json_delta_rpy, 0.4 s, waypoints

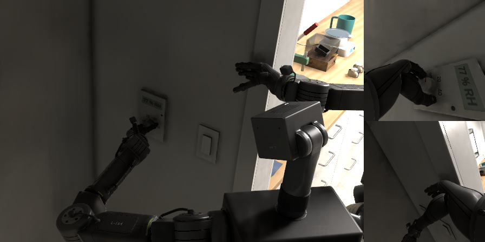R 369 53 1506, 35 88 -32, 94 -31 18, 81, tips 13 -10 103, 18 89 104, 3 89 105, -11 90 102, -24 88 86. L 657 233 1191, 70 -72 0, -62 -60 51, 53, tips 13 -7 105, 18 -72 105, 3 -72 105, -10 -73 102, -23 -74 92. Camera -761 447 2081, 84 -19 -51, -18 -98 7

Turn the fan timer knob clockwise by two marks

{"right": {"position": {"x": 0.1, "y": 0.0, "z": -0.1}}, "left": {"position": {"x": 0.8, "y": -0.8, "z": 1.1}, "rotation": {"roll": 0.0, "pitch": 0.0, "yaw": 0.1}, "grip": 0.59, "thumb": {"thumb_x": 0.0, "thumb_y": -3.0, "thumb_z": 0.0}, "index": {"index_x": 0.0, "index_y": 4.0, "index_z": 0.0}, "middle": {"middle_x": 0.0, "middle_y": 4.0, "middle_z": 0.0}, "ring": {"ring_x": 0.0, "ring_y": 4.0, "ring_z": 0.0}, "little": {"little_x": 0.0, "little_y": 3.5, "little_z": 0.0}}}
